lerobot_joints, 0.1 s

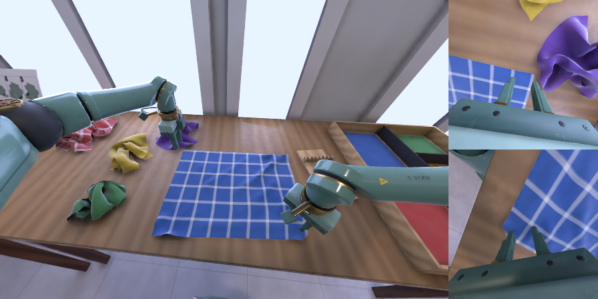R joints 97 51 -106 133 -134 93 -79, 372 -190 33, 0 0 -100, 70 71 0, 34. L joints 102 31 -99 68 -117 98 -83, 625 233 82, 0 0 -100, 100 0 0, 34. Torso joints 238. Base. Head 5 45. Camera 191 7 494, 70 6 -71, 9 -100 0
{"right_j1.pos": 97.3, "right_j2.pos": 50.7, "right_j3.pos": -105.5, "right_j4.pos": 132.7, "right_j5.pos": -134.1, "right_j6.pos": 93.4, "right_j7.pos": -79.0, "right_grip.pos": 31, "left_j1.pos": 102.3, "left_j2.pos": 31.5, "left_j3.pos": -98.9, "left_j4.pos": 68.3, "left_j5.pos": -116.7, "left_j6.pos": 98.1, "left_j7.pos": -83.2, "left_grip.pos": 31, "t1.pos": 237.9, "forward.pos": 0.0, "left.pos": 0.0, "turn_left.pos": 0.0, "pan.pos": 4.9, "tilt.pos": 45.1}

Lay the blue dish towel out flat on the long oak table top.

{"right_j1.pos": 95.4, "right_j2.pos": 50.5, "right_j3.pos": -106.4, "right_j4.pos": 131.7, "right_j5.pos": -135.6, "right_j6.pos": 91.9, "right_j7.pos": -78.6, "right_grip.pos": 31, "left_j1.pos": 102.3, "left_j2.pos": 31.5, "left_j3.pos": -98.9, "left_j4.pos": 68.3, "left_j5.pos": -116.7, "left_j6.pos": 98.0, "left_j7.pos": -83.2, "left_grip.pos": 31, "t1.pos": 237.9, "forward.pos": 0.2, "left.pos": 0.0, "turn_left.pos": 0.0, "pan.pos": 5.0, "tilt.pos": 45.2}
